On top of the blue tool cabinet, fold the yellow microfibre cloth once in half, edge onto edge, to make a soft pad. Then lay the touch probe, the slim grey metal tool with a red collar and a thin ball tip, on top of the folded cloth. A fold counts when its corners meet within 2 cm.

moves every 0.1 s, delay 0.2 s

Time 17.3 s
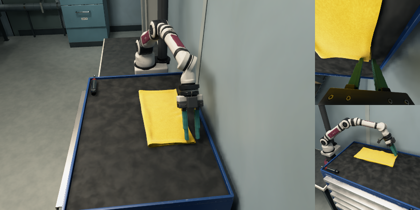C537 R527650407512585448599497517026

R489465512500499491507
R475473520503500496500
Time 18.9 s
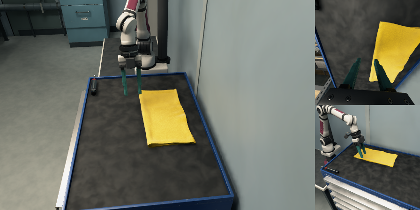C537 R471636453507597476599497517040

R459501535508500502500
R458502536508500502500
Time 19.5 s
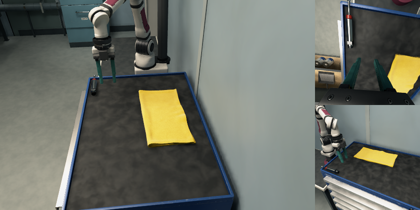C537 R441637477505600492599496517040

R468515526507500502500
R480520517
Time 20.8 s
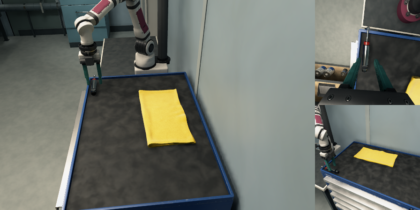C537 R428648488503600500599497516040

R501504501
R503504501
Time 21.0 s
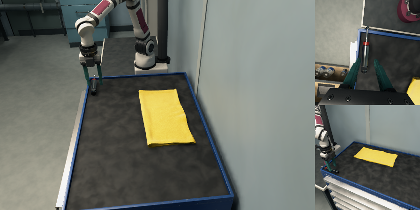C537 R428649488503600500599497516040

R503503501
R502502500
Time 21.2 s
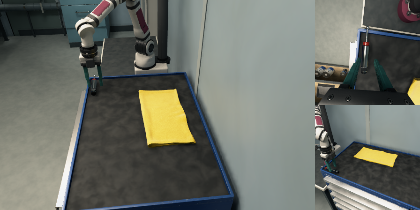C537 R428650488503600500599497516040

R502503500
R501504500
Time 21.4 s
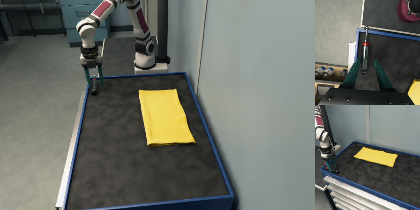C537 R429651488503600500599497516040

R500503500
hold
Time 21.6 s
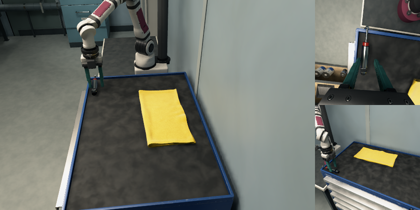C537 R429652488503600500599497516040

R500501500
hold
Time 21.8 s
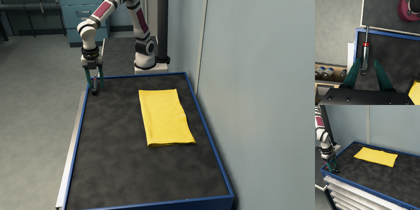C537 R429652488503600500599497516040

R500500500
R500500500500500500490
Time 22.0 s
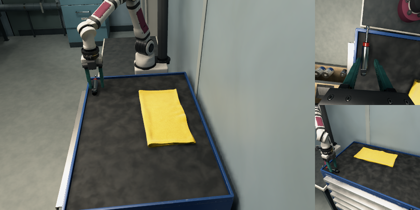C537 R429652488503600500599497516040

hold
hold
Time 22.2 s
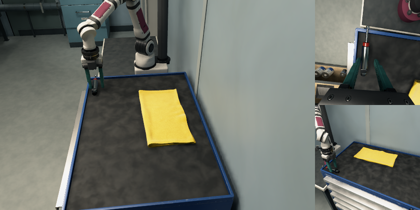C537 R429652488503600500599497516040

hold
R500499500500500500490
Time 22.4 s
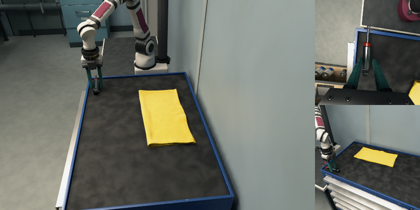C537 R429652488503600500599497516030

hold
hold
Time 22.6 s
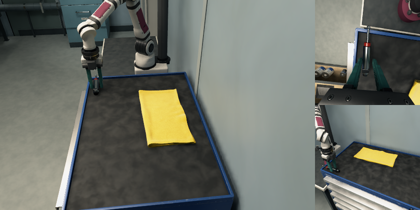C537 R429652488503600500599497516022

R500500500
R500500500500500500490
R500500500500500500490
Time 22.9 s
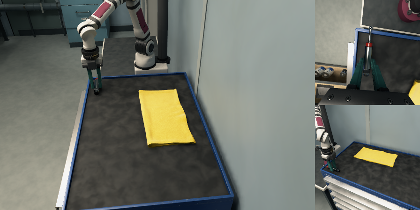C537 R429652488503600500599497516022

R500500500500500500490
hold
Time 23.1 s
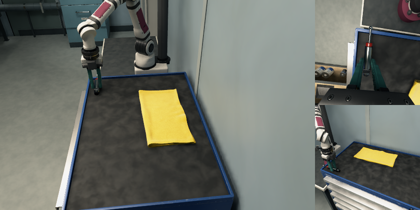C537 R429652488503600500599497516021

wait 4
R500490500
R501478500
R503467499
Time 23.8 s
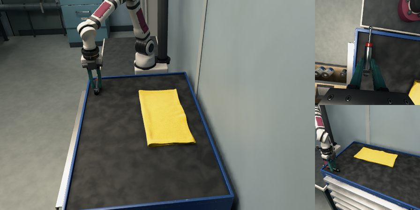C537 R429651488503600500599497516021

R506461496
R519470486
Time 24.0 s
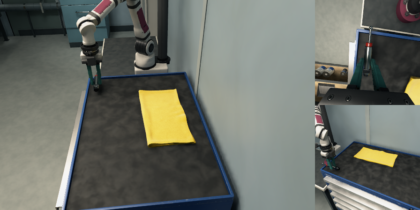C537 R430644488503600500599497516021

R532485476
R540497470499500500500
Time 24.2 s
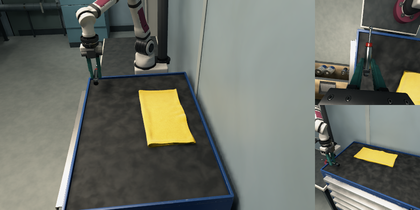C537 R431638487503600500599497516021

R543501468498500499500
R544502468
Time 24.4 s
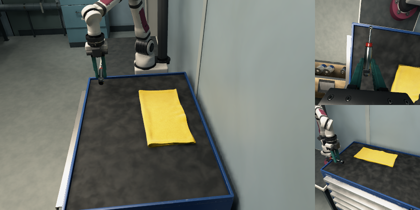C537 R442636479502600500599498516021

R544502469498500499500
R544503470
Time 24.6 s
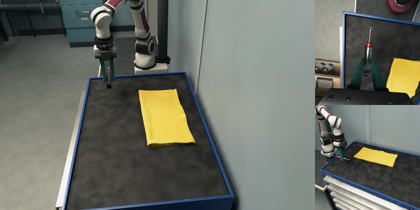C537 R451636473502600500599498516021

R543503470498499499500
R543502469498499498500
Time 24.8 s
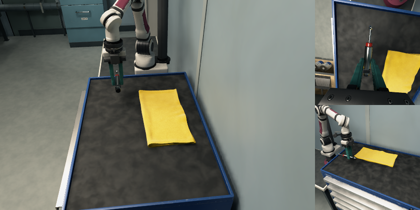C537 R458636468502600499599498516021

R543502468498500498500
R541504468498500499500
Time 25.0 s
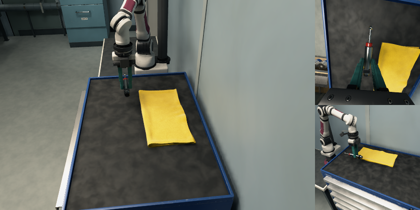C537 R470637460503600498598498517021

R540505468497500499500
R541507468
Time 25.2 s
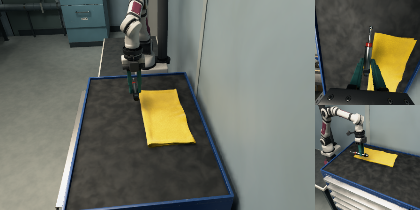C537 R477638455503600498599497517021

R541508470498499499500
R538508473498499499500
